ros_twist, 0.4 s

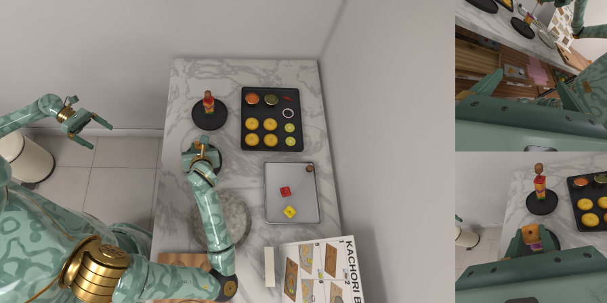R 508 -236 161, 65 44 -62, 56 -83 0, 31. L 415 149 68, -3 -94 -33, -92 -10 39, 110. Base. Camera 182 -487 1039, 36 16 -92, 43 -90 1

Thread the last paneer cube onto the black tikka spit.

right_twist: {linear: {x: -0.001, y: 0.001, z: -0.078}, angular: {x: 0.00, y: 0.00, z: 0.00}}
right_gripper: {position: 0.027}
left_twist: {linear: {x: 0.000, y: 0.000, z: 0.000}, angular: {x: 0.00, y: 0.00, z: 0.00}}
left_gripper: {position: 0.110}
cmd_vel: {linear: {x: 0.000, y: 0.000}, angular: {z: 0.000}}
